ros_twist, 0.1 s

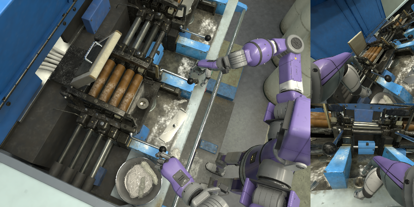R 427 -228 39, 16 47 -87, 94 -33 0, 38, tips 15 10 125, 15 83 125, 6 44 75, -10 40 66. L 407 245 272, 46 -8 -88, -77 47 -44, 42, tips 15 -7 124, 15 -86 126, 6 -43 74, -10 -40 66. Base. Camera 385 346 1067, 16 -34 -93, -92 -40 -1

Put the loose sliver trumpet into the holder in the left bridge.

right_twist: {linear: {x: 0.005, y: 0.006, z: -0.013}, angular: {x: 0.00, y: 0.00, z: 0.00}}
right_gripper: {position: 0.038}
right_thumb: {thumb_x: 0.000, thumb_y: 0.000, thumb_z: 0.000}
right_index: {index_x: 0.000, index_y: 0.000, index_z: 0.000}
right_middle: {middle_x: 0.000, middle_y: 0.000, middle_z: 0.000}
right_ring: {ring_x: 0.000, ring_y: 0.000, ring_z: 0.000}
left_twist: {linear: {x: 0.000, y: 0.000, z: 0.000}, angular: {x: 0.00, y: 0.00, z: 0.00}}
left_gripper: {position: 0.042}
left_thumb: {thumb_x: 0.000, thumb_y: 0.000, thumb_z: 0.000}
left_index: {index_x: 0.000, index_y: 0.000, index_z: 0.000}
left_middle: {middle_x: 0.000, middle_y: 0.000, middle_z: 0.000}
left_ring: {ring_x: 0.000, ring_y: 0.000, ring_z: 0.000}
cmd_vel: {linear: {x: 0.000, y: 0.000}, angular: {z: 0.00}}
